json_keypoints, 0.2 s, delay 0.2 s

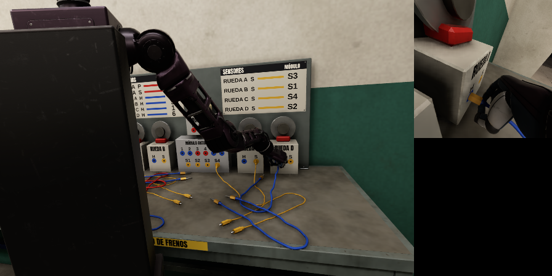R 390 -616 47, 39 -14 -91, -34 -94 0, 0, tips 15 29 89, 16 45 91, 5 38 52, -9 36 47, -19 36 42. Base. Camera -543 -204 423, 97 -11 -22, -13 -99 -7
{"arm": {"points": [343.1, -599.1, 156.0, 393.3, -606.3, 46.8, 386.5, -625.1, 46.7], "thumb": [14.6, 29.5, 89.5], "index": [15.8, 45.0, 91.2], "middle": [5.4, 38.3, 52.5], "ring": [-8.9, 36.1, 46.9], "little": [-18.7, 35.6, 42.5]}, "base": [0.0, 0.0, 0.000]}

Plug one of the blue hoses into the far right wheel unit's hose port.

{"arm": {"points": [338.9, -597.6, 156.2, 388.9, -604.7, 46.9, 382.2, -623.6, 46.9], "thumb": [16.3, 41.5, 83.7], "index": [18.8, 32.9, 83.3], "ring": [-9.0, 36.2, 46.8], "little": [-18.4, 35.6, 42.5]}, "base": [0.1, -0.1, 0.000]}
